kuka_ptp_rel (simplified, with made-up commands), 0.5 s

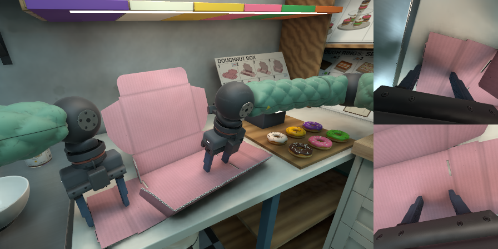R joints 78 39 -82 129 -113 95 -95, 613 -55 17, 27 1 -96, 4 -100 0, 60. L joints 99 58 -104 122 99 -83 68, 615 250 17, -15 -6 -99, 11 -99 4, 67. Torso joints 571. Base. Camera 245 259 354, 79 -47 -40, -53 -85 -4

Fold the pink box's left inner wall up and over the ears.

R: PTP_REL {A1 0.02, A2 -0.02, A3 0.00, A4 0.04, A5 0.00, A6 0.04, A7 0.05}
R: GRIP(60.4)
L: PTP_REL {A1 -1.21, A2 -1.74, A3 0.62, A4 -4.87, A5 9.23, A6 -4.54, A7 -3.41}
L: GRIP(65.9)
